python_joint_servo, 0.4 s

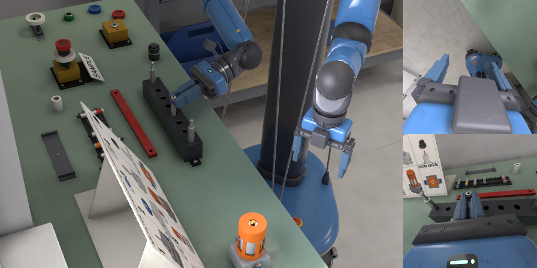R joints -50 -11 93 -76 -77 -86, 449 -106 945, 85 -46 -26, -48 -88 0, 11. L joints 11 17 97 0 -114 -11, 519 299 981, 0 0 -100, 0 -100 0, 94. Torso joints 782. Base. Camera 1588 572 1980, -67 -35 -65, -49 87 2
right.servo_j([-0.868, -0.188, 1.627, -1.327, -1.342, -1.494])
right.gripper.move(0.011)
left.servo_j([0.187, 0.299, 1.690, 0.000, -1.989, -0.187])
left.gripper.move(0.094)
torso.move(0.782)
base.move(0.000, 0.000, 0.000)

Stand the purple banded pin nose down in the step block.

right.servo_j([-0.868, -0.183, 1.602, -1.332, -1.336, -1.474])
right.gripper.move(0.000)
